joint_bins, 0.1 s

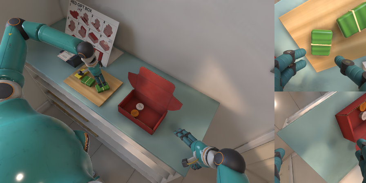R joints 106 112 -86 119 119 -63 -44, 422 -343 988, 20 36 -91, 34 85 41, 126, tips 0 -75 145, 12 74 147, -12 74 147. L joints 98 80 -74 125 88 -78 -42, 444 214 925, 16 -4 -99, 37 93 3, 52, tips 0 35 145, 12 -34 147, -12 -33 146. Torso joints 432. Base. Camera 129 -282 1645, 46 34 -82, 67 -74 7

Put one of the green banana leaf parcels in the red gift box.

128 128 128 128 128 128 128 255 128 128 128 128 128 128 128 128 128 126 132 128 127 131 129 108 105 128 128 128 128 128 128 128 128 128 128 128 128 128
